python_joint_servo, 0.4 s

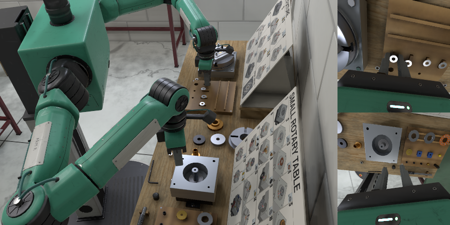R joints 109 90 -94 131 -80 101 -139, 377 -421 203, 0 0 -100, 3 -100 0, 30. L joints 83 35 -95 110 -99 84 61, 516 108 37, 0 0 -100, -26 -96 0, 19. Torso joints 632. Base. Camera 410 -1024 906, -5 74 -67, 99 -4 -12
right.servo_j([1.898, 1.562, -1.637, 2.285, -1.398, 1.764, -2.431])
right.gripper.move(0.030)
left.servo_j([1.446, 0.604, -1.651, 1.926, -1.720, 1.467, 1.065])
left.gripper.move(0.019)
torso.move(0.632)
base.move(0.000, 0.000, 0.000)

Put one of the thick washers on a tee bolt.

left.servo_j([1.528, 0.690, -1.608, 1.920, -1.632, 1.524, 0.626])
left.gripper.move(0.000)
